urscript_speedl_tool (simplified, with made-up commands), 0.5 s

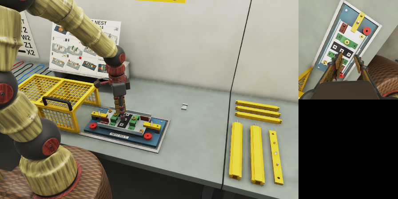R -135 667 800, 1 100 0, 25 0 -97, 41. Camera 1603, -1 60 80, 100 2 0

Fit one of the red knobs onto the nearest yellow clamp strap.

speedl(in_tool([-0.072, -0.031, 0.000, 0.01, 0.00, -1.26]), a=5)
rq_move(176)
